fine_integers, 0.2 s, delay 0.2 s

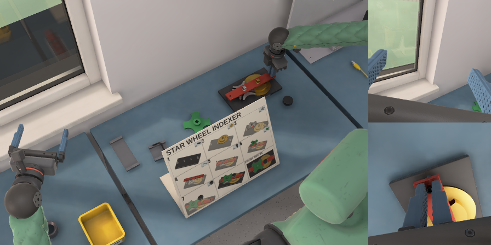R 775 -407 56, 1 0 -100, -99 13 -1, 8. L 661 534 537, 82 -57 -7, -57 -81 -10, 110. Base. Camera -133 554 1647, 47 -27 -84, -52 -85 -1
77452,-40692,5552,-20745,23528,-137,824,66055,53362,53714,19497,-7187,18750,11000,0,0,0

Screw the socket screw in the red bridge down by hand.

77475,-40722,5543,-14318,27899,-96,2024,66053,53355,53725,19508,-7198,18743,11000,1,-1,-3
